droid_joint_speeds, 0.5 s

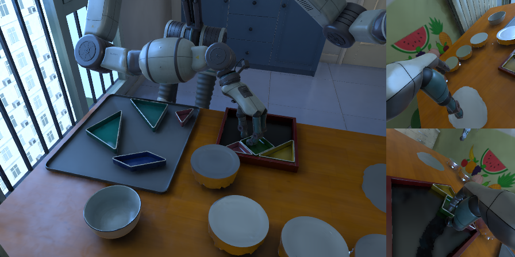R joints 55 2 -88 104 4 -67 44, 380 381 34, 12 12 -99, 57 80 17, 18, tips 21 38 153, 30 76 154, 6 77 154. L joints -1 48 54 98 73 -86 -34, 420 764 229, 0 0 -100, -98 18 0, 119, tips 21 13 152, 30 -130 154, 6 -130 154. Torso joints 505. Camera 1086 469 596, -74 -29 -62, -38 93 2

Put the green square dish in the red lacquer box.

[0.02, -0.01, 0.02, 0.04, 0.03, -0.05, -0.02, 0.86, 0.002, 0.003, 0.000, 0.000, 0.000, 0.000, 0.000, 0.000, 0.000, 0.00, 0.00, 0.00, 0.00, 0.00, 0.00, 0.00, 0.00, 0.000, 0.000, 0.000, 0.000, 0.000, 0.000, 0.000, 0.000, 0.000, 0.000]
